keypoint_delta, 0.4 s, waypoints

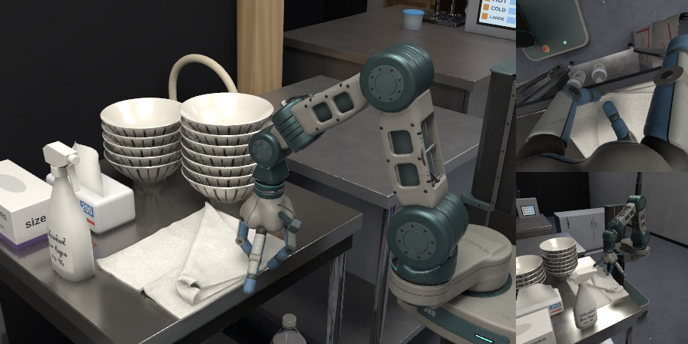R 21 737 1126, -4 100 1, -97 -4 26, 12, tips 0 -16 157, 124 0 138, 0 16 158, -124 0 138. Camera 1583, 0 43 90, 100 -1 0

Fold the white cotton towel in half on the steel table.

R496500501488500504512501497t500507500i500500499m500492500r500500500
